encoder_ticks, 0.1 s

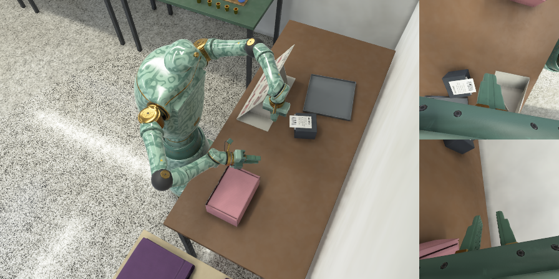R joints 107 52 -121 123 -5 -44 35, 573 -124 181, 81 52 -28, 29 7 96, 26. L joints 127 7 -106 60 156 -113 -2, 578 48 306, 0 0 -100, -100 -1 0, 0. Torso joints 258. Base. Camera 872 -887 1715, -31 42 -85, 87 48 -7
3260,2642,674,3451,1995,1543,2446,26,3496,2128,843,2735,3818,757,2026,0,258,0,0,2048

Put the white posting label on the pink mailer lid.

3232,2542,695,3412,2021,1504,2461,26,3494,2128,843,2735,3817,758,2025,0,259,0,0,2048
